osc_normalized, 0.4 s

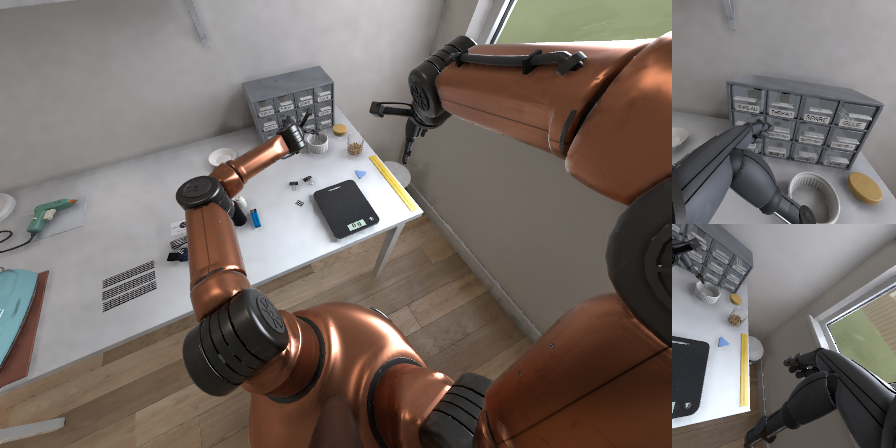R 499 11 330, 0 0 -100, 100 0 0, 81, tips 13 -10 103, 18 89 104, 3 90 105, -11 90 102. L 724 392 138, 79 -26 -56, -31 -95 0, 81, tips 13 31 89, 18 -110 90, 3 -111 91, -11 -111 88. Camera 45 24 672, 50 18 -85, 34 -94 0

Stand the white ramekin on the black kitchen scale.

[0.000, 0.000, 0.000, 0.000, 0.000, 0.000, -1.00, 0.000, 0.000, 0.000, 0.000, 0.000, 0.000, 0.000, 0.000, 0.000, 0.000, 0.000, 0.000, 0.003, 0.003, -0.098, 0.000, 0.000, 0.000, -1.00, 0.000, 0.000, 0.000, 0.000, 0.000, 0.000, 0.000, 0.000, 0.000, 0.000, 0.000, 0.000]
